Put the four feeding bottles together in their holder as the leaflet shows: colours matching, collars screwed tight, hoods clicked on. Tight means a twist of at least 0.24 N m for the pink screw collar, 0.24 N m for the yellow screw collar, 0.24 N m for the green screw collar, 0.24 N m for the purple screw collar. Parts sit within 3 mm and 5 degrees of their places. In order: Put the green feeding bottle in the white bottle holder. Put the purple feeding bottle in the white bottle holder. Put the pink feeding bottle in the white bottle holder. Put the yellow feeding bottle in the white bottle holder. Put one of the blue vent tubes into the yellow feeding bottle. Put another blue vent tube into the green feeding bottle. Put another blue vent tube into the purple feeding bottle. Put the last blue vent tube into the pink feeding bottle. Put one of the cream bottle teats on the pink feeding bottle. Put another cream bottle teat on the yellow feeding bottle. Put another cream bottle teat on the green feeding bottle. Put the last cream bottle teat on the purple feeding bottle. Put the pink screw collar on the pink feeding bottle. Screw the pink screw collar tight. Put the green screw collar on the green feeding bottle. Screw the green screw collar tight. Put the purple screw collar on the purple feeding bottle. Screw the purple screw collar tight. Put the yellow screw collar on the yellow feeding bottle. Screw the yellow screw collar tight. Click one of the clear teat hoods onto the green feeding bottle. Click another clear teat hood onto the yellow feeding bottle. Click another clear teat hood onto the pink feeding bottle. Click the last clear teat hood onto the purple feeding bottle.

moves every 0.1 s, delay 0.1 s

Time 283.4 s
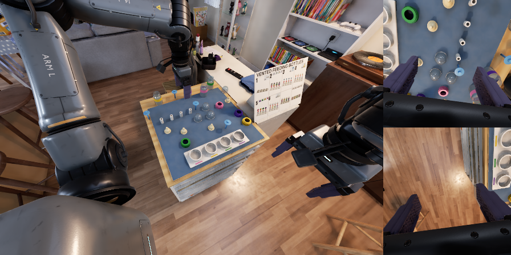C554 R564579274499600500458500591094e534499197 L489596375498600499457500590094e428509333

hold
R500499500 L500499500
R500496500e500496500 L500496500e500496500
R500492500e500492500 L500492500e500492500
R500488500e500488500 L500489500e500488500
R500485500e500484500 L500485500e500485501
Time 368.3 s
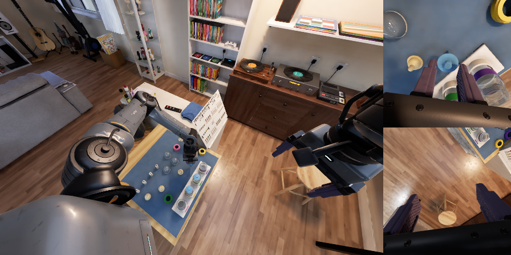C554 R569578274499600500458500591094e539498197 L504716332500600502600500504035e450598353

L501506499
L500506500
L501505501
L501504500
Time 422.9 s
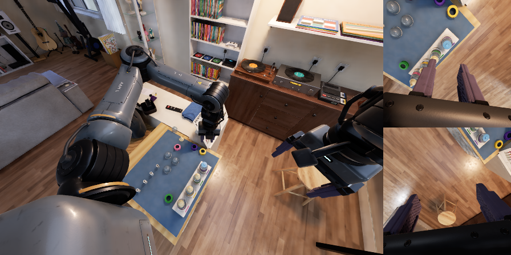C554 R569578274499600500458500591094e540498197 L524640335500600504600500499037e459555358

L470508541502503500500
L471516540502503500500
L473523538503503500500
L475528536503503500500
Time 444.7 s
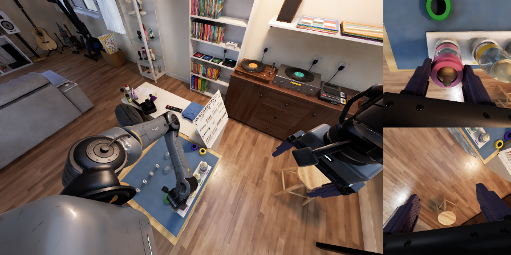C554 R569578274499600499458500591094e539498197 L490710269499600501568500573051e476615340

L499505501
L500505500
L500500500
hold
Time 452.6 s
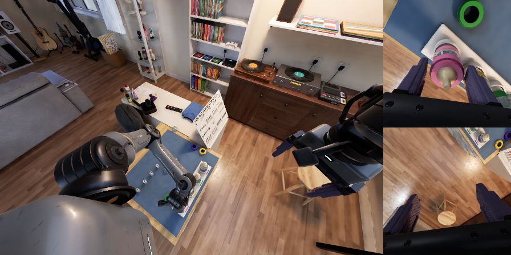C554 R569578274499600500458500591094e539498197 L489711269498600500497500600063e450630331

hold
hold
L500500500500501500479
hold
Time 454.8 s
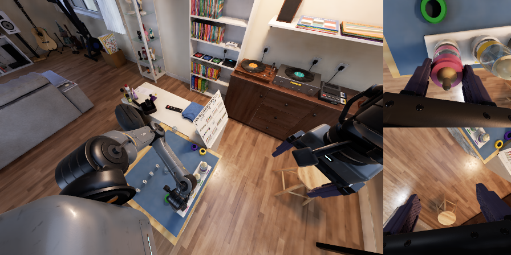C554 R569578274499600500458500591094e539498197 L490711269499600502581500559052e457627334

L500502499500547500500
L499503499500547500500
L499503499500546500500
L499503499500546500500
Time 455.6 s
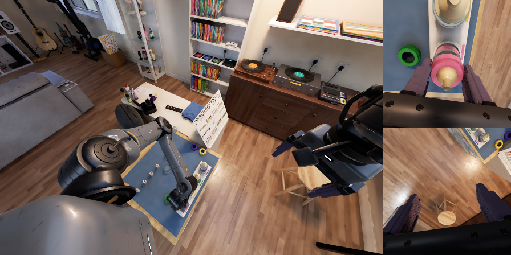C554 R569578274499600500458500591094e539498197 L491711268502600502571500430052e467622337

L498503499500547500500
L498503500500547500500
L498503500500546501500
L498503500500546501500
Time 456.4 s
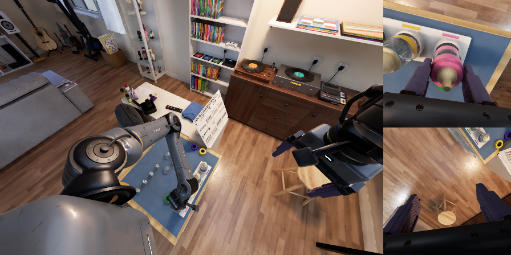C554 R569578274499600500458500591094e539498197 L490711266502600499436500423052e480615339

L499503501501546501500
L499504501501547501500
L499503501500547500500
L499503501500541500500
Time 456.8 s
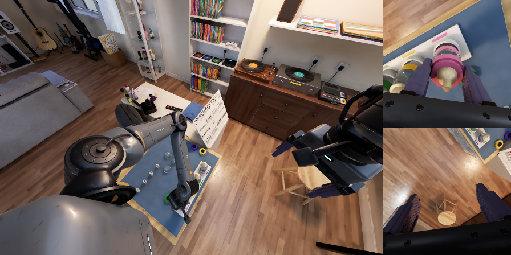C554 R569578274499600499458500591094e539498197 L489712267501600498403500474052e486612338

L499504501501532500500
L499504501501521500500
L500504501500510500500
hold
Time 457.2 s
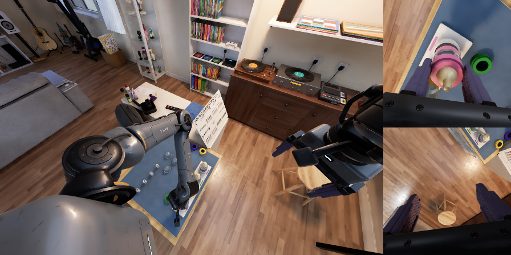C554 R569578274499600500458500591094e539498197 L489712267500600498403501523052e491609337

hold
L500500500
hold
hold
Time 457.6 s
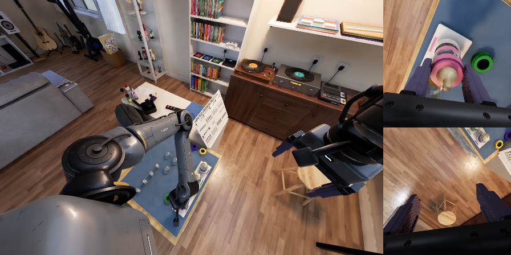C554 R569578274499600500458500591094e539498197 L489711267500600498403501525052e491608337

hold
L500500500500500500515
L500500500500500500512
hold
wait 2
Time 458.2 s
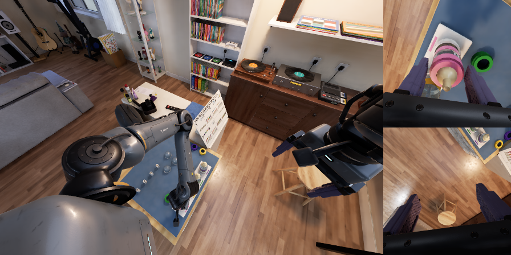C554 R569578274499600500458500591094e539498197 L489712267500600498403501525067e491608337

hold
L500500500500499500500
L500499500500487500500
L499498501500471500500
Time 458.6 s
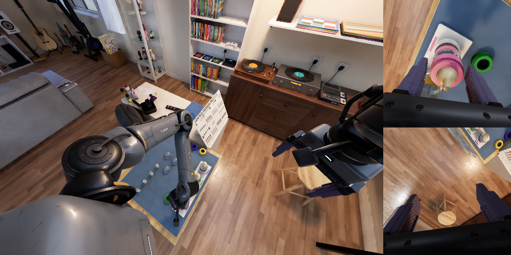C554 R569578274499600500458500591094e539498197 L489711267500600498401501517064e490609337

L499497501500457500500
L500496501500448500500
L501495500500445500500
L500495500500444500500
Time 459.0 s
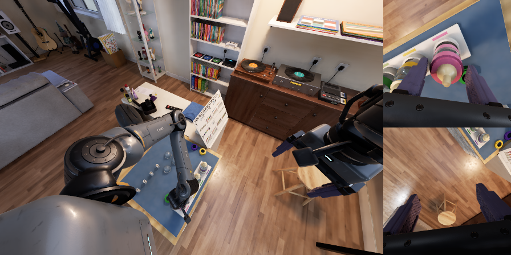C554 R569578274499600500458500591094e539498197 L489710267501600498411500455064e484612339

L500496500500444500500
L500497500500444500500e488508499
L500498500500444500500
L500499499500444500500
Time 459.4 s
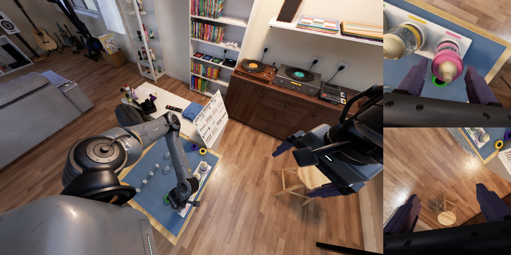C554 R569578274499600500458500591094e539498197 L490708267502600500487500401064e475617339

L499500499500444500500
L500500500500444500500
L500500501500444500500
L500500500500445500500
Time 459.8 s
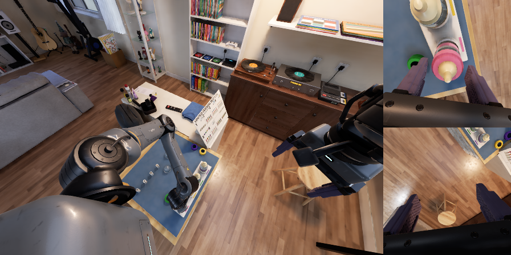C554 R569578274499600500458500591094e539498197 L491708268502600501567500425064e468621338

L500501499500444500500e490507496
L500501500500444500500
L501500500500444500500
L500500500500444500500
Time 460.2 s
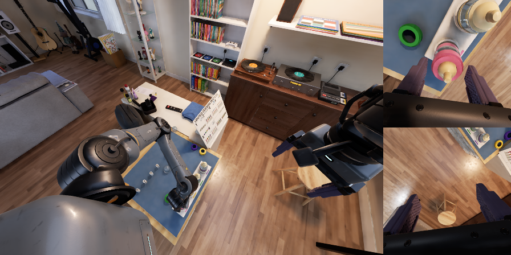C554 R569578274499600500458500591094e539498197 L491708268500600502600500491064e464623337

L500500500500444500500
L500501501500444500500e490506496
L500501500500444500500
L500500500500445500500e498502498
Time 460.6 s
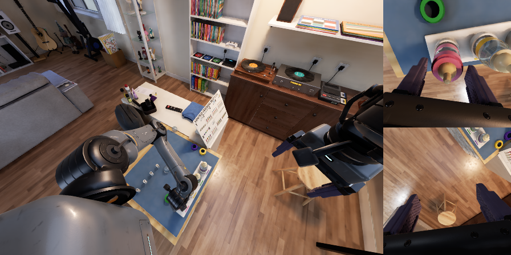C554 R569578274499600500458500591094e539498197 L490708269499600501563500577064e458627334

L499500499500444500500
L501500500500444500500e500499500
L499500499500453500500e503498502
L501499501500463500500
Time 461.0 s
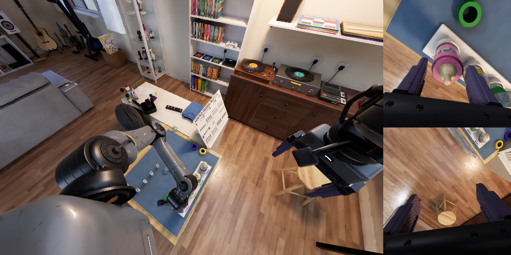C554 R569578274499600500458500591094e539498197 L489708269498600500496500600064e457627334

L499500500499478500500
L500500500500492500500
hold
hold
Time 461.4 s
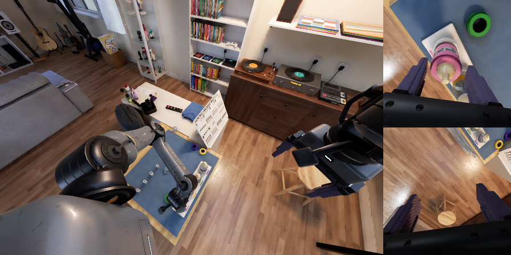C554 R569578274499600500458500591094e539498197 L489708269498600499468500595064e456627334

L499500501500501500474
hold
L500500500500500500500
hold
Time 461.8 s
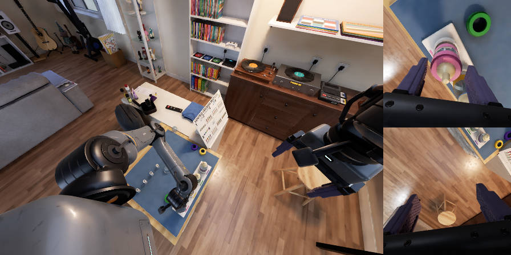C554 R569578274499600500458500591094e539498197 L489708269498600499469500595064e456627334

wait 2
L500501500
L500504500
L500506500500500500490
L500508500
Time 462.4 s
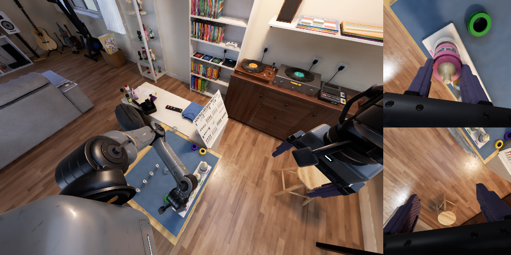C554 R569578274499600500458500591094e539498197 L489708269498600499469500595045e456627334

L499508500
L499508500
hold
L499508500500510500500
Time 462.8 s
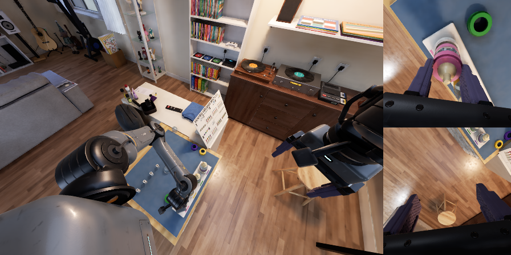C554 R569578274499600500458500591094e539498197 L489708269499600499469500595045e456628334

L499509500500523500500
L499508500500534501500
L499508500501542501500
L499508500501546500500
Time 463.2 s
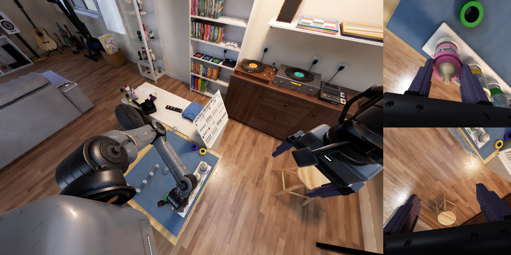C554 R569578274499600500458500591094e539498197 L489708269498600500508500600045e458626335

L499508500500547500500
L499508500500546501500
L499509500501546500500
L499509500501546500500
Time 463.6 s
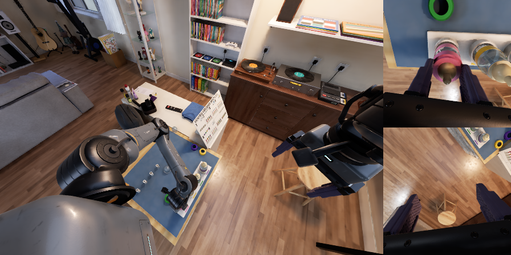C554 R569578274499600500458500591094e539498197 L490708269499600501571500571045e462624337

L499508500501546500500
L499508500501546500500
L499509500501546500500
L499509500500546500500
